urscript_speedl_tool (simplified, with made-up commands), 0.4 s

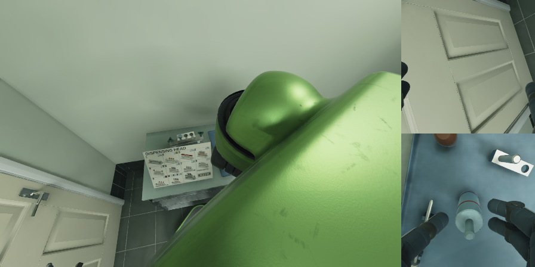R 321 917 665, 0 100 0, 62 0 -78, 44, tips 0 -31 146, 12 30 146, -12 30 146. L -572 808 -163, -65 71 28, 65 71 -27, 126, tips 0 75 145, 12 -74 147, -12 -74 147. Base. Head -52 55. Camera 992, 0 82 57, 100 0 0

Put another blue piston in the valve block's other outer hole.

right: speedl(in_tool([0.000, 0.000, 0.000, 0.00, 0.00, 0.00]), a=5)
right: rq_move(187)
right: set_thumb([0.000, 0.013, 0.000])
right: set_index([0.000, -0.013, 0.000])
right: set_middle([0.000, -0.012, 0.000])
left: speedl(in_tool([0.000, 0.000, 0.000, 0.00, 0.00, 0.00]), a=5)
left: rq_move(0)
left: set_thumb([0.000, 0.000, 0.000])
left: set_index([0.000, 0.000, 0.000])
left: set_middle([0.000, 0.000, 0.000])
set_base([0.000, 0.000, 0.000])
set_head([0.00, 0.00])
